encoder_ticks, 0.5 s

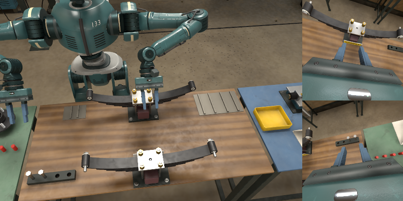R joints 117 69 -115 132 -126 65 -107, 480 -261 259, 71 0 -71, 0 -100 0, 39. L joints 119 69 -118 133 -126 64 -106, 476 257 259, 71 -1 -71, -1 -100 0, 39. Torso joints 464. Base. Camera 1055 174 1004, -63 9 -77, 13 99 1
3375,2832,736,3551,614,2786,832,39,3406,2830,701,3561,613,2775,837,39,464,0,0,2048

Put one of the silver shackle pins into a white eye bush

3375,2832,736,3553,613,2788,833,39,3407,2832,701,3562,613,2775,837,39,464,26,-22,2048
